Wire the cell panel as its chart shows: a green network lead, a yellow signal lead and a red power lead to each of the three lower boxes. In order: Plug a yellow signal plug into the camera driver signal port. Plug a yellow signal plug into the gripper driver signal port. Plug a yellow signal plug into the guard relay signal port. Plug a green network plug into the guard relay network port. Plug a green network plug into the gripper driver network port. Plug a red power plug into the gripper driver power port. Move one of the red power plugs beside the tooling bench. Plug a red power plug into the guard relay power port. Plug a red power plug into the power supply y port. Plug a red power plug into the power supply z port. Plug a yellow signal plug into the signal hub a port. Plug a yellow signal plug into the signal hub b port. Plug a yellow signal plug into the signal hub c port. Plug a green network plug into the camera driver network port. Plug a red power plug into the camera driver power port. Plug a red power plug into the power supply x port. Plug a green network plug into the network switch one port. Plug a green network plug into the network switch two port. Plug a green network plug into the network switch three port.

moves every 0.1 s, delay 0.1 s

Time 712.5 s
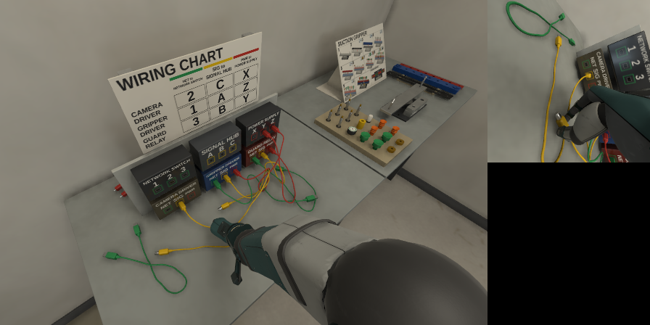C548 R493672326522591535415500553004t515532625i516559626m507544568e530547255 E553549

R501500501494509505500
R501500501493510506500
R501499501492511506500t501509498i501492498
R502499500492512506500
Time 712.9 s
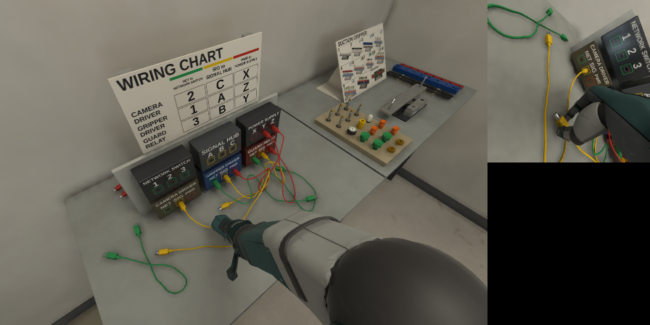C548 R493672326519595525422499563004t515532625i516559626m507544567e531547255 E553549

R502499500493512507500
R502500500494512507500t501507499
R502500501494513507500t501506499i501493498
R503500501494513507500m500500501
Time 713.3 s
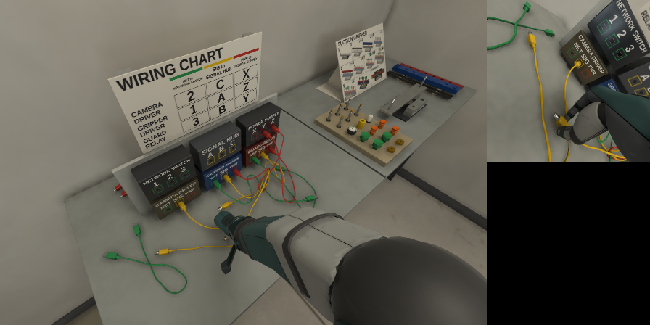C548 R493671326513598512434500575004t514533625i515559626m507544566e532547255 E553549

R503500500495513507500t501507498i501492498
R502500499495513507500
R502500499496513508500
R502500499496513508500
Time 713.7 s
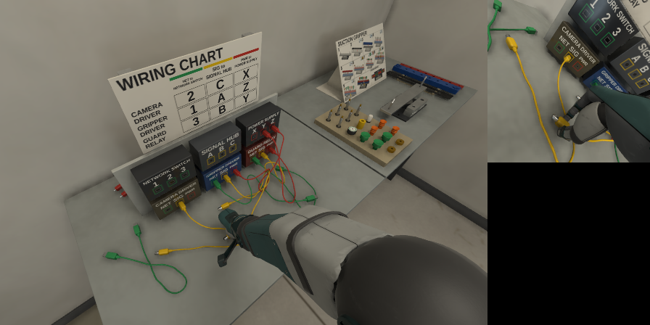C548 R494671325504600502450500586004t514533625i515559627m507544567e532547256 E553549

R502500499497512508500
R502500500497512508500
R503501500497513508500
R503501499497513509500
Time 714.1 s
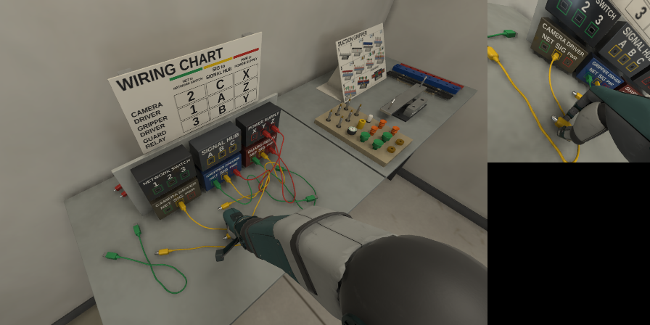C548 R494671325492600497466500594004t514533625i515559627m507544567e533547256 E553549

R503501498498513509500
R503500498499512509500
R503501498499512509500
R503500498499512510500
